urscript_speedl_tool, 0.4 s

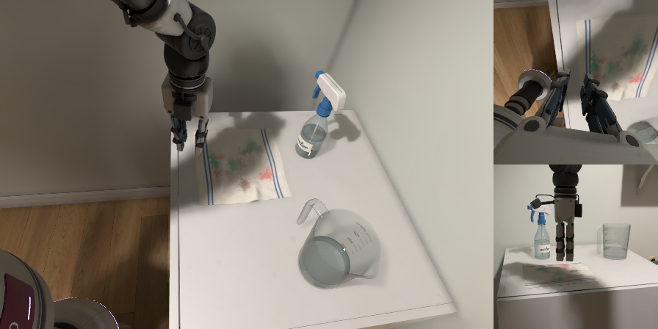R -70 493 426, -1 100 0, 99 1 -13, 28. Camera 1470, 9 80 59, 99 -11 0

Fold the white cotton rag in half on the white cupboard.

speedl(in_tool([0.002, 0.059, 0.053, 0.00, 0.00, -0.60]), a=5)
rq_move(195)
